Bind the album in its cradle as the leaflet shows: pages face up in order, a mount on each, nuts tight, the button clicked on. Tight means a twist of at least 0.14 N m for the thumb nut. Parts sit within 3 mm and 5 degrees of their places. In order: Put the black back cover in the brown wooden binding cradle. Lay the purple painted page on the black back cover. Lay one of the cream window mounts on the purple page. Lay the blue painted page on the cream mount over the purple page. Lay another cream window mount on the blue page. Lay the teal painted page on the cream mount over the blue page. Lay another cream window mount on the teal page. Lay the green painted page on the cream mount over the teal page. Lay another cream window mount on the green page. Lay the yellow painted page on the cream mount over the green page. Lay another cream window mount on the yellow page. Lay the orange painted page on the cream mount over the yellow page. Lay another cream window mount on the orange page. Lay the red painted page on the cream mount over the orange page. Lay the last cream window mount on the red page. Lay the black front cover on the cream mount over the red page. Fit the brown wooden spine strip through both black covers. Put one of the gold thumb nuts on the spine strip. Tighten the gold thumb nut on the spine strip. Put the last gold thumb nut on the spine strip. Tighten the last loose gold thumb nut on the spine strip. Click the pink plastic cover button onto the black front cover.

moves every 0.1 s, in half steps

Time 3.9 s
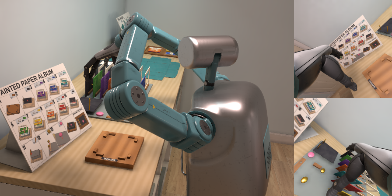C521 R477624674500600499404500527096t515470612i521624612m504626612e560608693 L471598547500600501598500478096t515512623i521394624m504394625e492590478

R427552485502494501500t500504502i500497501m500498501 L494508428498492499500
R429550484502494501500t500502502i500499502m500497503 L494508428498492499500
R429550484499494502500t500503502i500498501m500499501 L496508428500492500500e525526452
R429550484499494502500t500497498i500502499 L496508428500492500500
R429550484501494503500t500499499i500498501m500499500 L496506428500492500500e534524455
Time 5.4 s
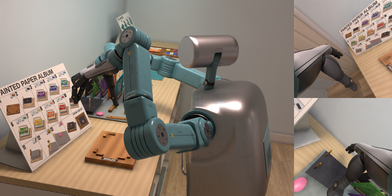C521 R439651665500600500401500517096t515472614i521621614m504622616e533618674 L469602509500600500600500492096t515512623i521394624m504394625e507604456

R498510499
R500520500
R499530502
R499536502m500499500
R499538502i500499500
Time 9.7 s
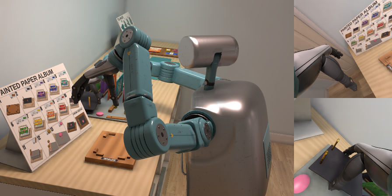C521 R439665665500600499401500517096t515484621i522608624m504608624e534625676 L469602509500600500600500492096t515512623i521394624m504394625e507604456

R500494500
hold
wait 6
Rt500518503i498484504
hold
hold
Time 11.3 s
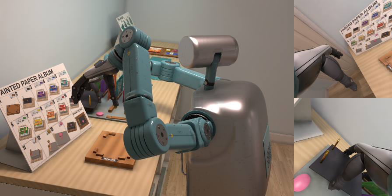C521 R440663665500600500401500517096t516485621i520608623m504608624e534624676 L469602509500600500600500492096t515512623i521394624m504394625e507604456

R533472492497500501500
R544470489t498517503m501490502
R552480482
R555490476e536488532
R557498473
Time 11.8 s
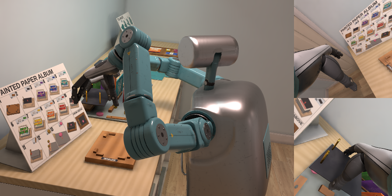C521 R453658661499600499401499517096t515485621i520608623m504608625e543622685 L469602509500600500600500492096t515512623i521394624m504394625e507604456

R557500473
R557498473
R558498474
R558500474
R557500473
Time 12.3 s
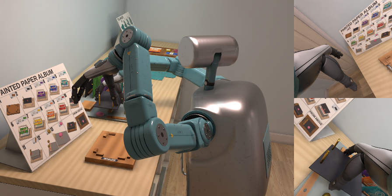C521 R469658653499600499401499517096t515485621i520608623m504608625e552622691 L469602509500600500600500492096t515512623i521394624m504394625e507604456

R557500473e526492515
R555500472
R551500470
R544498466
R538500461
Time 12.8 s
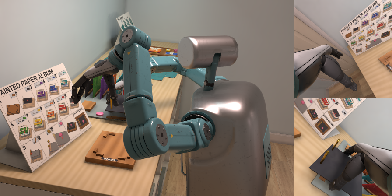C521 R481658646499600498401499517096t515485621i520608623m504608625e557621694 L469602509500600500600500492096t515512623i521394624m504394625e507604456

R529500456
R521500450
R516500447
R507502443
R500502439e457486469
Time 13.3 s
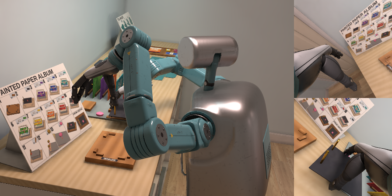C521 R487658633499600498401500517096t515485621i520608623m504608625e551619690 L469602509500600500600500492096t515512623i521394624m504394625e507604456

R496500437
R497498436
R497500436
R494500436
R497500436
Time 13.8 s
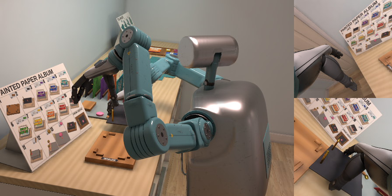C521 R486658616500600499401500517096t515485621i520608623m504608625e538617680 L469602509500600500600500492096t515512623i521394624m504394625e507604456

R497502436
R497502436
R497502436e464488448
R496500437
R498500438
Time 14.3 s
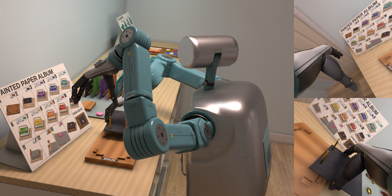C521 R485659597500600499401500517096t515485621i520608623m504608625e528615666 L469602509500600500600500492096t515512623i521394624m504394625e507604456

R498500438
R497500436
R497502436t498518503i500484505m501491501
R497504436e479492440
R495508439e486476439
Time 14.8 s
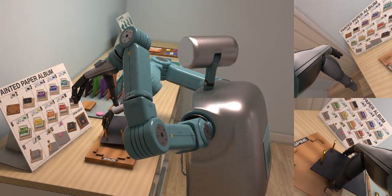C521 R484659579500600499401500517091t513495623i521597627m505604625e521614650 L469602509500600500600500492096t515512623i521394624m504394625e507604456

R492512440t501518503i500486503m499488501e490476441
R492514444t502508502i500494501m499494500
R501500503500500500500t502483498i501512497m499505500 L500500500
Rt501486500
Rt500497501i500506499m500503500
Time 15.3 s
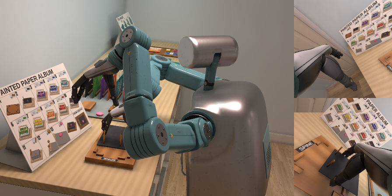C521 R484660575500600499401500517096t515491624i521602626m504603626e520611643 L469602509500600500600500492096t515512623i521394624m504394625e507604456

Rt500515503i500493502m500496500
Rt500522504i499487503m500493500
Rt500493498i500505498m500503499
Ri500510497 E511503
E535510
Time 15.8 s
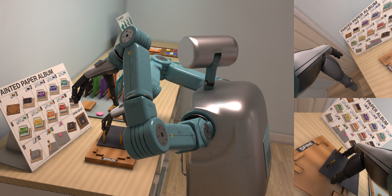C521 R484660575500600499401500517092t515494625i521598626m504603625e520611644 L469602509500600500600500492096t515512623i521394624m504394625e507604456

E568520
E599530
E623537
E634540
E631539
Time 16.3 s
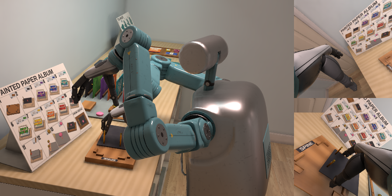C521 R484660575500600499401500517096t515490624i521600626m504604625e520611644 L469602509500600500600500492096t515512623i521394624m504394625e507604456

E615534
E587526
E552516
hold
hold
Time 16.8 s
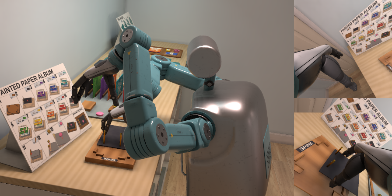C521 R484660575500600499401500517096t515490624i521600626m504604625e520611644 L469602509500600500600500492096t515512623i521394624m504394625e507604456

hold
hold
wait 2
R496500502t501499500i500505499m500501501
R492502503500498502500t501493497i500510496m500507498
R490506505t500487494i500515493m500512495
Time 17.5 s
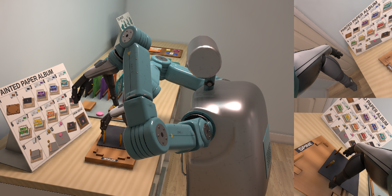C521 R482661575499600499401499516096t515486622i521606624m504608624e520611644 L469602509500600500600500492096t515512623i521394624m504394625e507604456

R489508507500498502500t500485492i500517490m500516491
R489508507500498502500t499489493m500512492
R490510505502498502500
R492512503502498502500t499496498
R496514500t499498498i500501499
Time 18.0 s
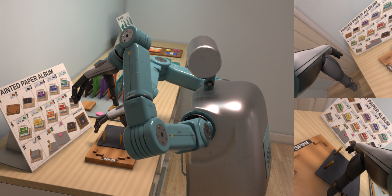C521 R480663577498600500401498514096t514472615i521621615m504622615e520613645 L469602509500600500600500492096t515512623i521394624m504394625e507604456

R498514502t500499499
R500516502t501500499
R500516500
R500514500
R500510500
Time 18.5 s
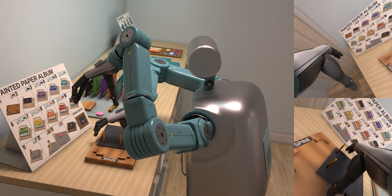C521 R480667577498600500401498514096t515472614i521621614m504622615e519615645 L469602509500600500600500492096t515512623i521394624m504394625e507604456

R500506500
hold
hold
hold
R498504500t500505503i500495504m500495504
R498506498
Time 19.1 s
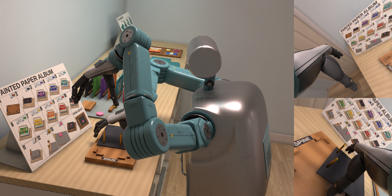C521 R480668577498600500401498514096t515474615i521619616m504620617e519616645 L469602509500600500600500492096t515512623i521394624m504394625e507604456

Ri500494504m500495504
R500502500m500497502
Rt500501501
Rt500501501
Ri500497502m500497501
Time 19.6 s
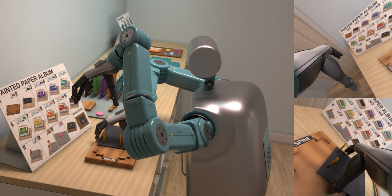C521 R480669577498600500401498514096t515478618i521615619m504616620e519616645 L469602509500600500600500492096t515512623i521394624m504394625e507604456

Rt500502501i500495503m500494503
Rt500508505i500490506m500489505
Rt500511506i500494503m500496503
Rt500508504i500494503m500496503
Rt500506501i500497501m500499500
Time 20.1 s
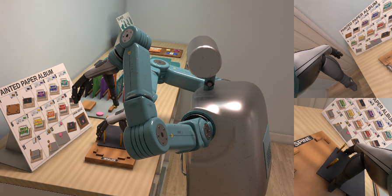C521 R480668577498600500401498514096t515483621i521609623m504609625e519616645 L469602509500600500600500492096t515512623i521394624m504394625e507604456

Rt500511502i500492502m500496500
Rt500518504i500487503m500494500
Rt500521505m500494501
hold
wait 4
R502504498
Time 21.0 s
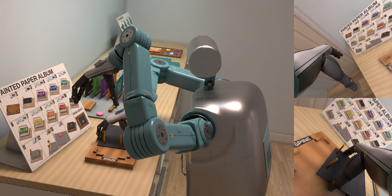C521 R480668577497600500401497514096t515483621i521607624m504608624e519616645 L469602509500600500600500492096t515512623i521394624m504394625e507604456

R503504494
R505504489
R507504485
R509504485500502498500
R509502485t502519504
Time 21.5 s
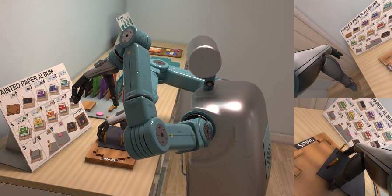C521 R481668574498600500401498515096t514484621i521607624m504608624e519616643 L469602509500600500600500492096t515512623i521394624m504394625e507604456

R509502485t502513503i500492502m500496500
R507502485t501509502i500495501m500498500
R507502487500502500500t500506501i500496501m500499500
R505502489t500504501i500497501
R505500491t499502500i500497501m500499500
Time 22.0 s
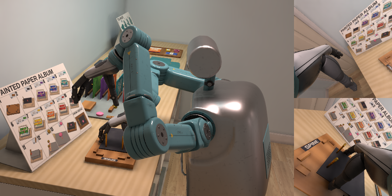C521 R482668571498600500401498516096t516485622i521608623m504609624e518616639 L469602509500600500600500492096t515512623i521394624m504394625e507604456

R503500494t499507502i500494502m500496501
Rt499515504i499491503m500494501
Rt500519504i499489503m500493501
Rt500520504
R500500500t500521505i500488503m501492501
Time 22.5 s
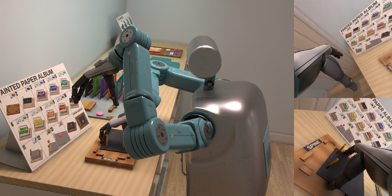C521 R483668570498600500401498516096t515484621i521606624m504608624e518616638 L469602509500600500600500492096t515512623i521394624m504394625e507604456

hold
R500504500t500513503i500494502m500494501
R498510502t500514504i500498501m500495501
Rt500512503i500499500
hold
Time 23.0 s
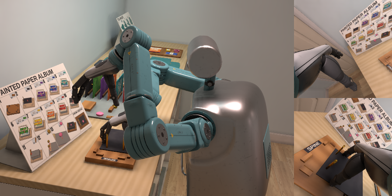C521 R483667570498600499401498516092t515493624i520597627m504602625e518615638 L469602509500600500600500492096t515512623i521394624m504394625e507604456

R498512502t500514503i500497501m500496501
Rt500514503i500496501
Rt500511502i500498501m500497501
R498508502t500507502i500501500m500498501
R498504502t500503501i501503499m500499500
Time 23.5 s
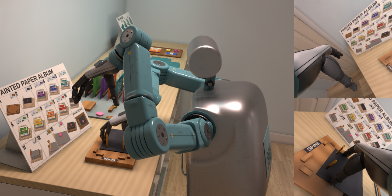C521 R483667570498600499401498516089t515495625i520596627m504602625e518615638 L469602509500600500600500492096t515512623i521394624m504394625e507604456

R496504500500502500500t500501500i501504499m499500500
R496504498t500499500i500505499
R496504496500502500500t501499500m500501500
R496504496t501499500i500504499m500502500
R496504496t501499500
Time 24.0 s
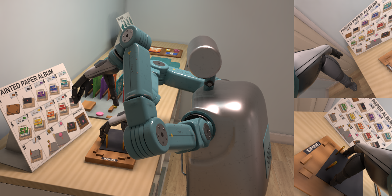C521 R482667569498600499402499518094t514493624i521601626m504602625e518615637 L469602509500600500600500492096t515512623i521394624m504394625e507604456

R498504496t501499500i500502500
R498504496
hold
Rt502500500
hold
